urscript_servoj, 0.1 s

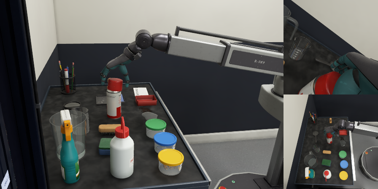R joints 7 99 214 -5 -60 7, 850 -95 163, 4 -1 -100, 97 -23 4, 90, tips 15 -5 122, 21 99 120, 4 100 123, -13 101 120, -28 98 100. Torso joints 580. Camera 935 990 565, -17 -91 -38, -98 18 3
servoj([0.1197, 1.7270, 0.214, -0.0832, -1.0423, 0.1268])
rq_move(9)
set_thumb([0.015, -0.005, 0.122])
set_index([0.021, 0.099, 0.120])
set_middle([0.004, 0.100, 0.123])
set_ring([-0.013, 0.101, 0.120])
set_little([-0.028, 0.098, 0.100])
set_torso([0.580])

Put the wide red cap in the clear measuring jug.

servoj([0.1192, 1.7319, 0.214, -0.0822, -1.0463, 0.1270])
rq_move(8)
set_index([0.021, 0.100, 0.120])
set_middle([0.004, 0.101, 0.123])
set_little([-0.028, 0.098, 0.101])
